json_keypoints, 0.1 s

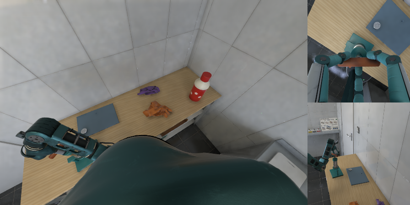R 336 394 277, 17 18 -97, 30 -95 -13, 37, tips 0 -30 151, 27 15 152, -17 10 150. Base. Camera 96 -23 827, 52 -18 -84, -32 -95 0
{"arm": {"points": [315.6, 372.3, 393.5, 327.0, 421.1, 280.8, 344.2, 367.2, 273.6], "thumb": [0.0, -30.5, 151.4], "index": [26.7, 15.4, 151.7], "middle": [-16.6, 9.6, 149.9]}, "base": [0.0, 0.0, 0.000]}

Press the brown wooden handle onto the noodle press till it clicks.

{"arm": {"points": [315.8, 372.7, 395.5, 326.6, 422.6, 282.8, 344.6, 365.9, 275.4], "thumb": [0.0, -32.5, 150.4], "index": [28.7, 16.4, 150.7], "middle": [-17.6, 10.6, 149.9]}}
